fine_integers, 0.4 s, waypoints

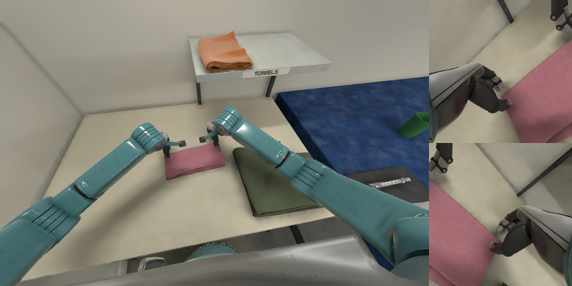R 553 -65 43, -6 -1 -100, 98 18 -6, 31, tips 16 25 124, 21 71 125, 4 71 125. L 523 131 43, -6 -1 -100, -99 -16 6, 31, tips 15 -25 124, 21 -70 125, 4 -71 125. Base. Head -8 52. Camera 138 -10 570, 61 -8 -79, -14 -99 0
55341,-6491,4253,-19861,-23758,713,3110,1565,2482,12360,2103,7066,12487,377,7119,12482,52313,13135,4271,23501,-20084,-623,3114,1549,-2477,12398,2107,-7044,12497,411,-7138,12504,0,0,0,-1385,9089

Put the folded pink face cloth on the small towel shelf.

55511,-6618,2071,-19944,-23382,1143,3460,1517,2167,12452,2103,7188,12578,377,7207,12573,52529,13058,2034,23268,-19893,-967,3416,1557,-2220,12391,2107,-7120,12496,411,-7143,12587,-3,-1,0,-1383,9087
